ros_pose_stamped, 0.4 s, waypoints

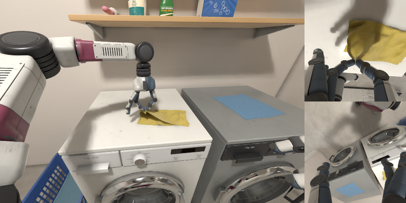R 520 -120 1051, 16 6 -99, -35 94 0, 126, tips 0 -76 145, 23 103 129, 0 74 147, -23 103 129. L 621 366 932, -7 -9 -99, 73 -68 1, 0, tips 0 11 143, 23 -85 142, 0 -7 144, -23 -77 145. Camera 290 58 1211, 68 55 -48, 63 -78 0
right_pose: {position: {x: 0.5196, y: -0.1199, z: 1.0507}, orientation: {x: -0.175, y: 0.981, z: 0.017, w: 0.085}}
right_gripper: {position: 0.1261}
right_thumb: {thumb_x: 0.0000, thumb_y: -0.0759, thumb_z: 0.1450}
right_index: {index_x: 0.0230, index_y: 0.1029, index_z: 0.1287}
right_middle: {middle_x: 0.0000, middle_y: 0.0737, middle_z: 0.1466}
right_ring: {ring_x: -0.0230, ring_y: 0.1027, ring_z: 0.1290}
left_pose: {position: {x: 0.6212, y: 0.3656, z: 0.9318}, orientation: {x: 0.916, y: 0.396, z: -0.052, w: 0.028}}
left_gripper: {position: 0.0000}
left_thumb: {thumb_x: 0.0000, thumb_y: 0.0106, thumb_z: 0.1432}
left_index: {index_x: 0.0230, index_y: -0.0855, index_z: 0.1423}
left_middle: {middle_x: 0.0000, middle_y: -0.0069, middle_z: 0.1445}
left_ring: {ring_x: -0.0230, ring_y: -0.0773, ring_z: 0.1449}

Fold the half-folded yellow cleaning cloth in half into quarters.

right_pose: {position: {x: 0.5189, y: -0.1202, z: 1.0509}, orientation: {x: -0.175, y: 0.981, z: 0.017, w: 0.085}}
right_thumb: {thumb_x: 0.0000, thumb_y: -0.0762, thumb_z: 0.1450}
right_index: {index_x: 0.0230, index_y: 0.1031, index_z: 0.1289}
right_middle: {middle_x: 0.0000, middle_y: 0.0738, middle_z: 0.1469}
right_ring: {ring_x: -0.0230, ring_y: 0.1028, ring_z: 0.1289}
left_pose: {position: {x: 0.6444, y: 0.3913, z: 0.9549}, orientation: {x: 0.914, y: 0.395, z: -0.084, w: 0.038}}
left_thumb: {thumb_x: 0.0000, thumb_y: 0.0063, thumb_z: 0.1417}
left_index: {index_x: 0.0230, index_y: -0.0887, index_z: 0.1401}
left_middle: {middle_x: 0.0000, middle_y: 0.0010, middle_z: 0.1412}
left_ring: {ring_x: -0.0230, ring_y: -0.0780, ring_z: 0.1444}
